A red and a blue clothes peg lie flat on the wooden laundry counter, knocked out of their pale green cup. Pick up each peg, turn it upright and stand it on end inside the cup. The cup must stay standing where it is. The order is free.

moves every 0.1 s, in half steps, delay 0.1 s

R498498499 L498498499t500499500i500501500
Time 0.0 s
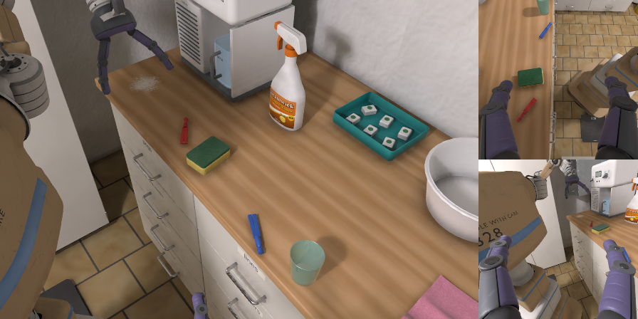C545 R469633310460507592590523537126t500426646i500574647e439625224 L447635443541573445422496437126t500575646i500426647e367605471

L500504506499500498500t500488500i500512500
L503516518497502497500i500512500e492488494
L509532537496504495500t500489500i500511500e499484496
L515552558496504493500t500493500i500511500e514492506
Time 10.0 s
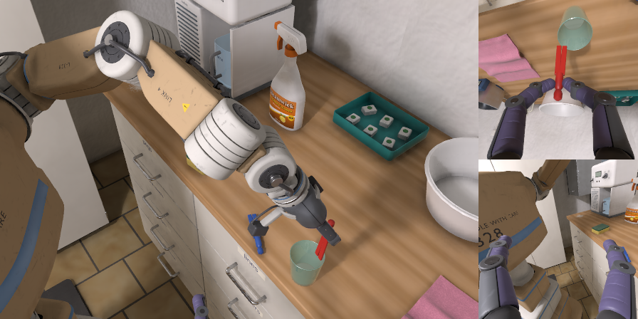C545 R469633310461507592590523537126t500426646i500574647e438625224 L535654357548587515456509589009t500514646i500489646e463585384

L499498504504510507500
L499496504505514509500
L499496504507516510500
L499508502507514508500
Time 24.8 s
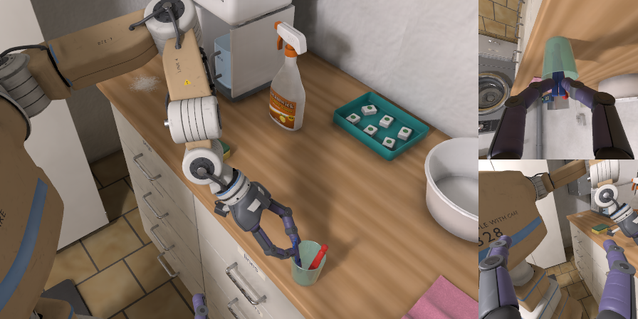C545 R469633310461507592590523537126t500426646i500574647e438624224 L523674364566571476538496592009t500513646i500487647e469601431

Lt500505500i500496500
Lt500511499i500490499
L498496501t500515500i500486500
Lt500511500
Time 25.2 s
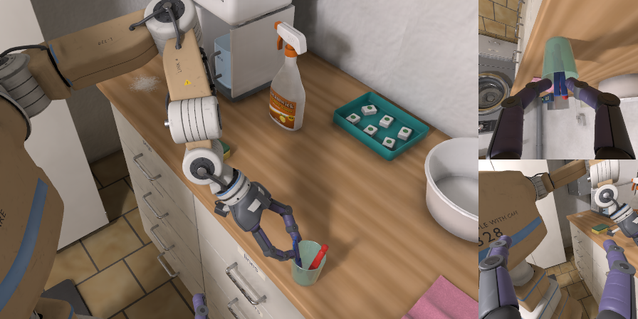C545 R469633310461507592590523537126t500426646i500574647e438624224 L523675364566571476538496592028t500523646i500479647e469601431

hold
Lt500501500
hold
hold
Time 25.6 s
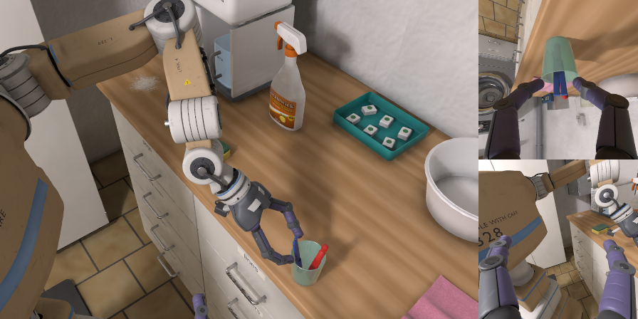C545 R469633310461507592590523537126t500426646i500574647e438624224 L523674364566571476538496592040t500529646i500472647e469601431

hold
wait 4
L492488502
L481470506
L470442511499500496500
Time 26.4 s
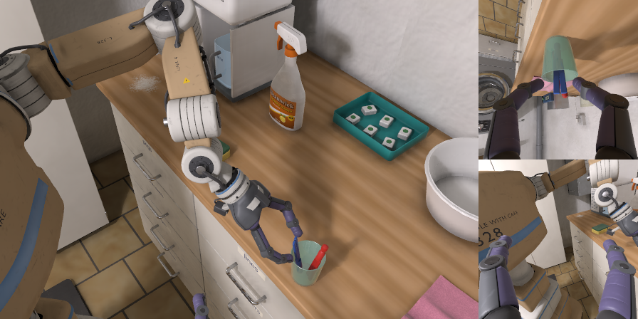C545 R469633310461507592590523537126t500426646i500574647e438624224 L521672365566571476538496592040t500529646i500472647e469599431

L462416513498500492500
L464404513497500488500
L474400510496498487500e470444513
L483416505497498488500e473450508
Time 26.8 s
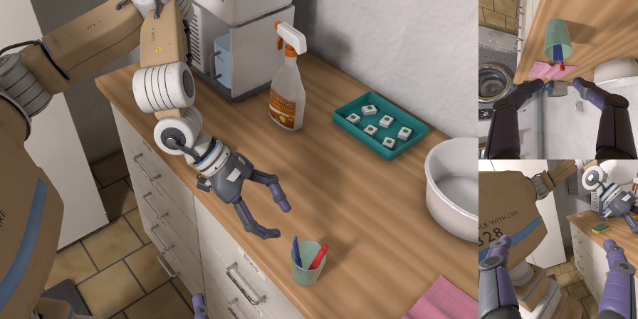C545 R469633310461507592590523537126t500426646i500574647e438625224 L515653367572565474538496593040t500529646i500472647e463588436

L488440501498500492500
L492466502499500496500
L494484502499500498500
hold
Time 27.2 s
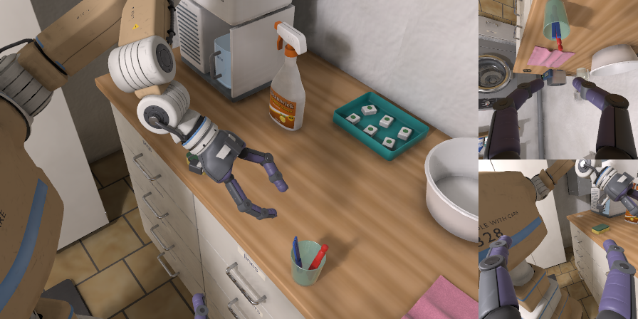C545 R469633310461507592590523537126t500426646i500574647e438625224 L514645368574562473538496593040t500529646i500472647e460583437

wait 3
L498498501
hold
L497498503
hold
hold
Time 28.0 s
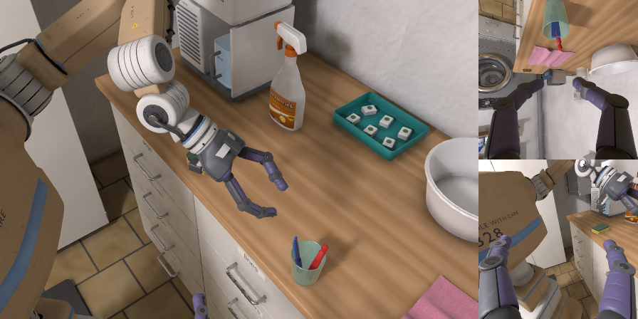C545 R469633310461507592590523537126t500426646i500574647e438625224 L514645368574562473537495593040t500529646i500472647e460583437

hold
hold
hold
hold
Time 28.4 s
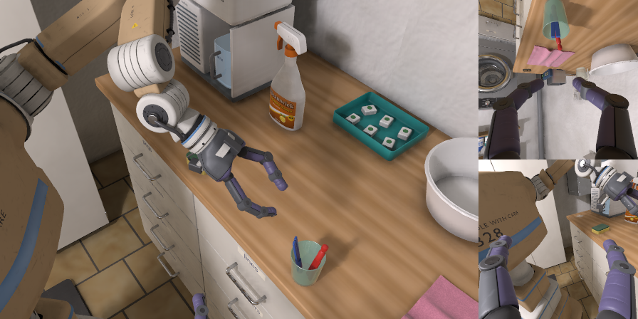C545 R469633310461507592590523537126t500426646i500574647e438625224 L514645368574562473537495593040t500529646i500472647e460583437

hold
hold
hold
hold
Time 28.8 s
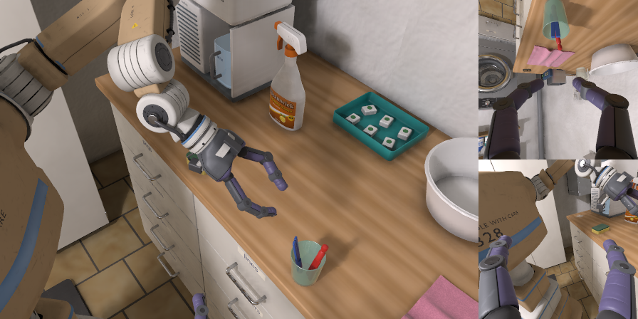C545 R469633310461507592590523537126t500426646i500574647e438625224 L514645368574562473537495593040t500529646i500472647e460583437

done
